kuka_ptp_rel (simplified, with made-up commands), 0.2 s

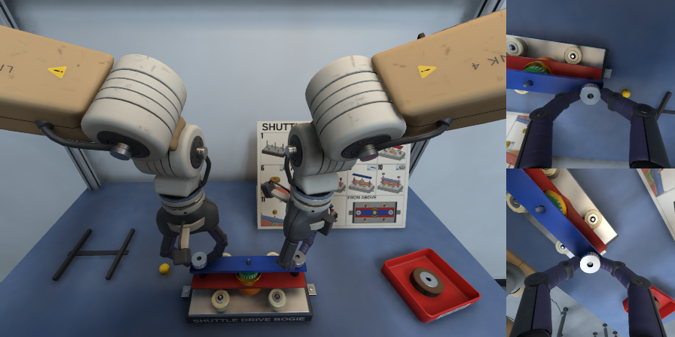R joints 131 4 -117 105 -57 31 -125, 347 -85 132, 0 0 -100, 73 -68 0, 23, tips 0 -21 145, 0 19 146. L joints 127 7 -111 107 -65 28 111, 344 99 132, 0 0 -100, -19 98 0, 23, tips 0 20 145, 0 -20 146. Torso joints 470. Base. Camera 111 0 505, 81 -1 -59, -1 -100 0

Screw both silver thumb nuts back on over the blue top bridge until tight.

R: PTP_REL {A1 -1.63, A2 0.58, A3 2.04, A4 -0.45, A5 -2.81, A6 -0.72, A7 22.22}
R: GRIP(7.8)
L: PTP_REL {A1 1.61, A2 -0.31, A3 -2.32, A4 0.61, A5 2.99, A6 0.63, A7 -22.33}
L: GRIP(8.3)
